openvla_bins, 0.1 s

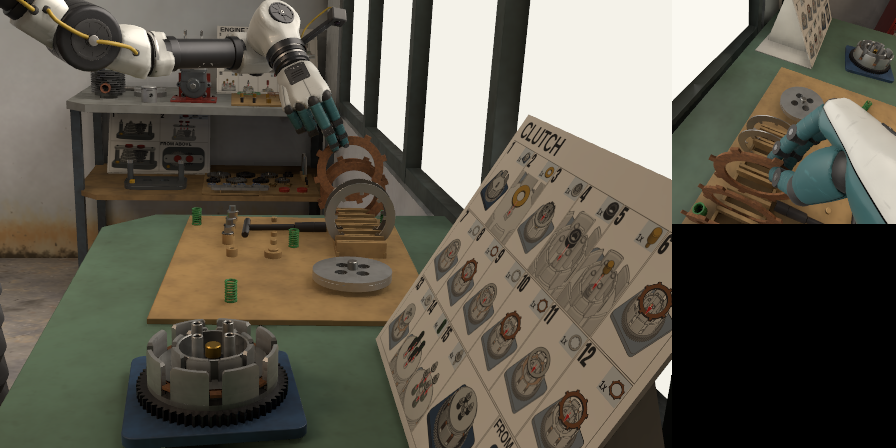R 2 -131 1240, 41 87 28, 10 26 -96, 0, tips 15 40 124, 23 52 126, 6 53 125, -10 41 58, -22 40 52. Base. Camera 1175, 4 -96 -28

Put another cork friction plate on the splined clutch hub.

124 126 124 124 112 136 0 128 128 128 128 128 128 128 128 128 128 129 127 128 128 128 128 128 128
